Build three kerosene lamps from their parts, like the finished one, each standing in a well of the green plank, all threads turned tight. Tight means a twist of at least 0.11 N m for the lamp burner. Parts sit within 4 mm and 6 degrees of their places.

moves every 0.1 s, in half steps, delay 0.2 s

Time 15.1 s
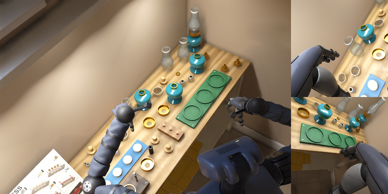C553 R571816451500600500463500593096t515488623i521606624m504606625r487607622l472604602e653800412 L445796440500600500537500407096t515512623i521394624m504394625r487393622l472396602e414787359

hold
R500496500 L500496500
R500484500e500484500 L500484500e500484500
R500470500e500468500 L500470500e500468500
R500458498e500460500 L500458498e500460500
R500448498e497458505 L501448498e501456504
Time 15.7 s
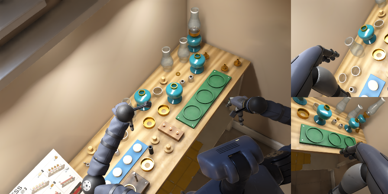C553 R571813451500600500463500593096t515488623i521606624m504606625r487607622l472604602e652799412 L445793441500600500537500407096t515512623i521394624m504394625r487393622l472396602e414786359

R500450500e497458505 L502450500e501454504
R500462500e500462500 L500462500e500460500
R500462500e500460498 L498462500e500462500
R500458500e500458500 L500458500e500458500
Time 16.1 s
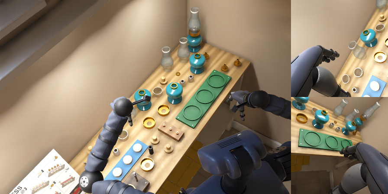C553 R571803451500600500463500593096t515488623i521606624m504606625r487607622l472604602e652790413 L445783440500600500537500407096t515512623i521394624m504394625r487393622l472396602e415776360

R500460500e502458500 L500460500e500460500
R502460500e500460500 L500460500e500460500
R502462500e500462498 L500462500e500462500
R500464500e501462498 L500464500e500462498
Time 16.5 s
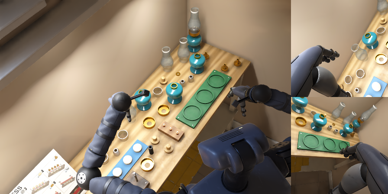C553 R571794451500600500463500593096t515488623i521606624m504606625r487607622l472604602e652781413 L445774441500600500537500407096t515512623i521394624m504394625r487393622l472396602e415767360

R498470500e503462495 L500470500e499464496
R500482500e503472495 L500480498e499476496
R500494498
L500500500
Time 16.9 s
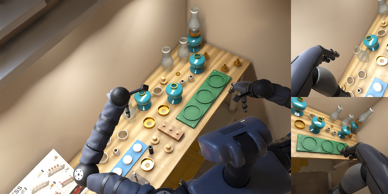C553 R571786451500600500463500593096t515488623i521606624m504606625r487607622l472604602e652772412 L445766441500600500537500407096t515512623i521394624m504394625r487393622l472396602e415759359

L500500502
hold
hold
hold
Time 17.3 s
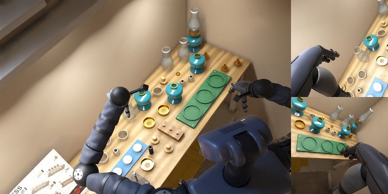C553 R571786451500600500463500593096t515488623i521606624m504606625r487607622l472604602e653771412 L445766441500600500537500407096t515512623i521394624m504394625r487393622l472396602e414758359

Li501500500r500507501l500501500
Li502500500m501500500r500533498l502518507
Lm502500500r502561474l505549500
Li502500500r502555453l507562474
Lr504530452l505543455
Lr502507473l503515461
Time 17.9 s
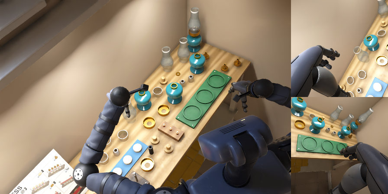C553 R571786451500600500463500593096t515488623i521606624m504606625r487607622l472604602e653771412 L445766441500600500537500407096t515512623i523395624m505394625r486430617l473418609e415758359

Lr500501491l501500480
Lr500500494
Ll501500497
Ri501500500r500494501l500499500 Lr500500498
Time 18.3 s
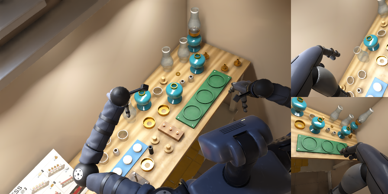C553 R571786451500600500463500593096t515488623i521606624m504606625r487607622l472604602e653771412 L445766440500600500537500407096t515512623i524395624m506394625r490460570l478461563e415758359

Ri502500500m501500500r500467498l502482507 Lr500500499l500500499
Rm502500500r502438474l505451500
Ri502500500m502500500r502445453l507438474
Rr503470452l505457455
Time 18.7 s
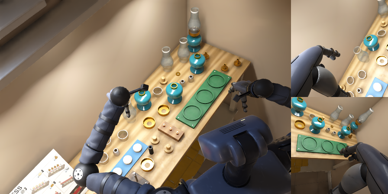C553 R571786451500600500463500593096t515488623i522605624m504606625r487595623l472600604e653771412 L445766441500600500537500407096t515512623i524395624m506394625r490460567l479461560e415758359

Rl503484459
Rl500499480
hold
Rr500500498l501500498 L502500500500502500500
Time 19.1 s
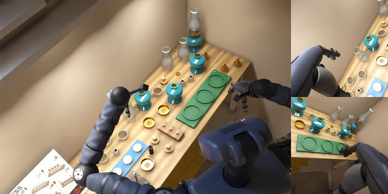C553 R571786451500600500463500593096t515488623i524605624m506606625r490540572l478538567e653771412 L445766441500600500537500407096t515512623i524395624m506394625r490460566l479461560e415758359

Rl501501499 L510504500499512502500e497492497
Rr500500498 L524510496497530505500e491480488
Rr500500498 L537518491496548507500e488470482
L548526485493562506500e484464475
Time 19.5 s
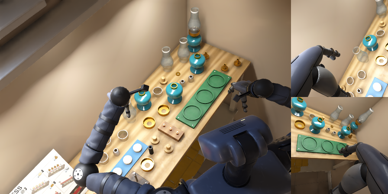C553 R571786451500600500463500593096t515488623i524605624m506606625r490540569l479539560e653771412 L446767441499600500533500406096t515512623i524395624m506394625r490460566l479461560e414757359

L552532477494568501500e482460467
L549534472497566497500e480460459
Rr500501499 L542532469501558494500e482462459
L534524471502546491500e486472466
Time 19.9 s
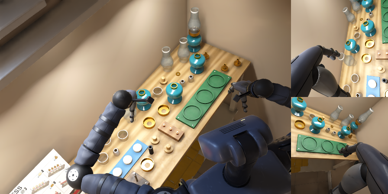C553 R571786451500600500463500593096t515488623i524605624m506606625r490540567l479539560e653771412 L455772437494600497489496401096t515512623i524395624m506394625r490460566l479461560e411750353

Re500496500 L524516478504532489500e491480471
L513510487502518491500e493490479
Le498494492
L502500500
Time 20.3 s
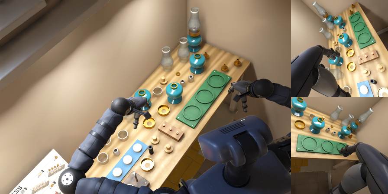C553 R571786451500600500463500593096t515488623i524605624m506606625r490540566l479539560e653771412 L463778432498600499455499411096t515512623i524395624m506394625r490460566l479461560e408743346

hold
hold
hold
R498500499
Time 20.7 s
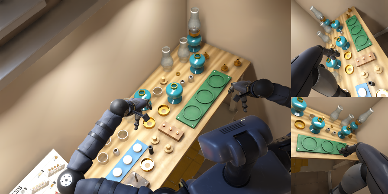C553 R571786451500600500463500593096t515488623i524605624m506606625r490540566l479539560e653770412 L464778431500600499452500412096t515512623i524395624m506394625r490460566l479461560e408742345

R493502496497500505500
R486502493492502510500e502498500
R481504488487504515500e502496500
R474504484484506520500e502496500
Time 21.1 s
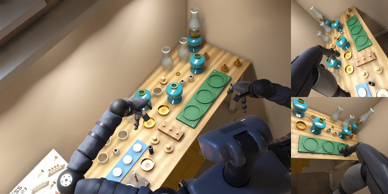C553 R570786450497600498463501593096t515488623i524605624m506606625r490540566l479539560e653771412 L464778431500600499452500412096t515512623i524395624m506394625r490460566l479461560e408742345

R464504478479506524500e500496502
R457502473474508529500e500494502
R453500468467512535500e503494497
R450496464459516536500e504492499
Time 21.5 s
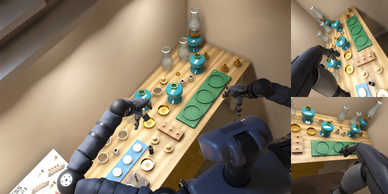C553 R562787445481597485467508594096t515488623i524605624m506606625r490540566l479539560e653770412 L464778431500600500452500412096t515512623i524395624m506394625r490460566l479461560e408742345

R448488461453520538500e503488503
R445480460446524542500e504490501
R446472461438528543500e507492496
R449464465430530543500e503490497
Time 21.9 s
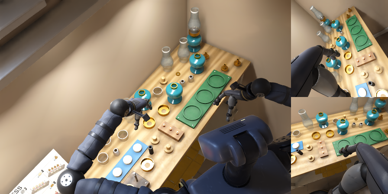C553 R550785436452578460474531592096t515488623i524605624m506606625r490540566l479539560e653768412 L464778431500600499452499412096t515512623i524395624m506394625r490460566l479461560e408742345

R450456473421534541500e506492499
R455448484413540539500e502486501
R460444497406542539500e506486499
R466442514400544536500e506486499
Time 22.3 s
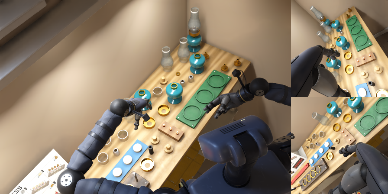C553 R537774429421529446479570568096t515488623i524605624m506606625r490540566l479539560e654767412 L464778431500600499452500412096t515512623i524395624m506394625r490460566l479461560e408742345

R474442531393546534500e504490499
R484448547387548533500e503490497
R494458563380548532500e503488497
R502468578376546533500e502488500
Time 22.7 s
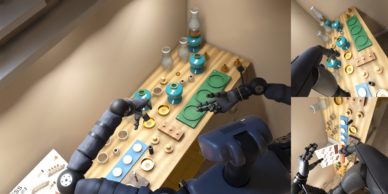C553 R530759434407472479469595508096t515488623i524605624m506606625r490540566l479539560e655764412 L464778431500600499452500412096t515512623i524395624m506394625r490460566l479461560e408742345

R507480591373546536500e500492502
R510490594374546540500e497496505
R509500590378544541500
R502510580386540541500
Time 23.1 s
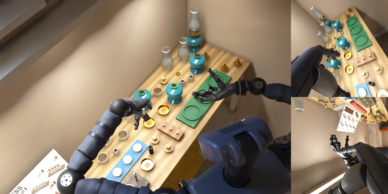C553 R531752456422461549438556446096t515488623i524605624m506606625r490540566l479539560e656761412 L464778431500600500452500412096t515512623i524395624m506394625r490460566l479461560e408742345

R493518567396536539500
R488530554404534535500
R483544541406532530500e468514530
R482556529411530523500
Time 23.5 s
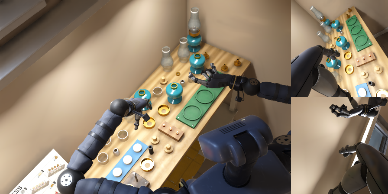C553 R532757474450502586414484451096t515488623i524605624m506606625r490540566l479539560e652761416 L464778431500600499452500412096t515512623i524395624m506394625r490460566l479461560e408742345

R483564514415530516500
R485568499418528509500e466494531
R487572487423526504500e472492527
R490568476430526500500e471490525
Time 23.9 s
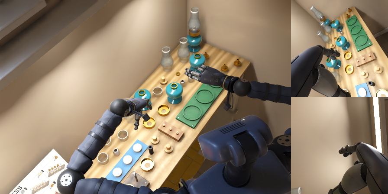C553 R529772479466554577413450496096t515488623i524605624m506606625r490540566l479539560e645763423 L464778431500600499452500412096t515512623i524395624m506394625r490460566l479461560e408742345

R493564469436524497500e473490523
R500558465442522491500e474490521
R505554462448522490500e477488518
R510546463454522488500e481484517
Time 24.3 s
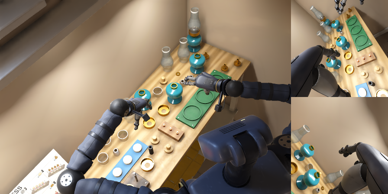C553 R528789473479587544416460538096t515488623i524605624m506606625r490540566l479539560e639761429 L464778431500600500452500412096t515512623i524395624m506394625r490460566l479461560e408742345

R513538466460520487500e483486514
R515532470466518487500e486490510
R514524474472516488500e490488509
R513518478479512489500e492488508
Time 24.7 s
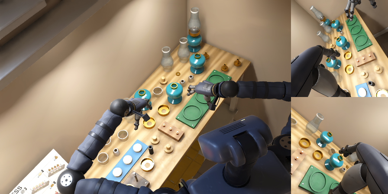C553 R530799464492599515422484561096t515488623i524605624m506606625r490540566l479539560e634759432 L464778431500600499452500412096t515512623i524395624m506394625r490460566l479461560e408743345

R511512485486508493500e497490505
R506508490493506496500e497496503
R503502497497502497500
hold
